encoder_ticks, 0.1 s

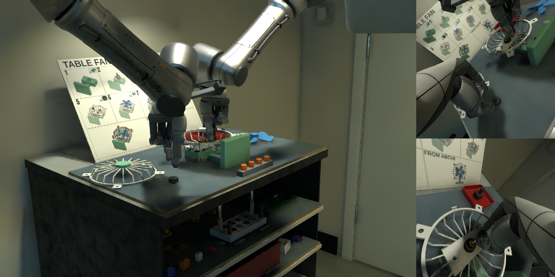R joints 78 21 -109 91 56 -86 153, 631 -63 62, 0 -1 -100, 58 -82 1, 8, tips 16 33 134, 17 65 136, 7 48 68, -11 46 61. L joints 69 53 -120 120 0 -53 113, 519 147 68, 0 0 -100, -95 30 0, 19, tips 14 -26 134, 16 -75 135, 7 -46 80, -11 -44 71. Torso joints 834. Camera -245 675 346, 75 -62 -25, -64 -77 -2
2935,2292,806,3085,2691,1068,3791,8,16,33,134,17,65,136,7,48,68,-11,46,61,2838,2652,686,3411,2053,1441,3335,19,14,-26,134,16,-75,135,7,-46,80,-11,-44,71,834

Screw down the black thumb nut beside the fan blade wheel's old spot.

2954,2337,748,3152,2569,1171,3691,8,16,33,134,17,66,135,7,47,69,-11,45,61,2838,2652,686,3412,2053,1440,3335,19,14,-25,134,16,-75,135,7,-47,80,-11,-44,71,834
